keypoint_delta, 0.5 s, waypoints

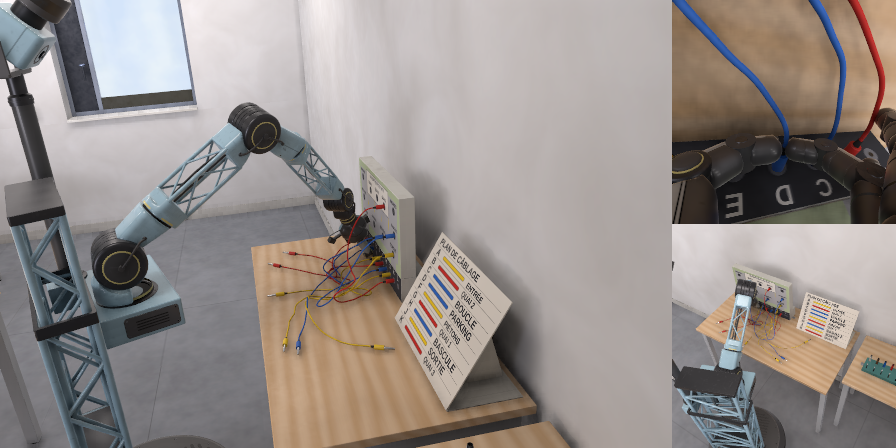R 50 854 1860, 31 88 36, -34 -25 90, 2, tips 0 -14 157, 30 99 174, 0 11 158, -30 99 174. Base. Camera 888, -3 37 93, 100 7 0

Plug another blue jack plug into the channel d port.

R501500501504502491496496510t500496501i500525483m500506502r500526483 B501500499
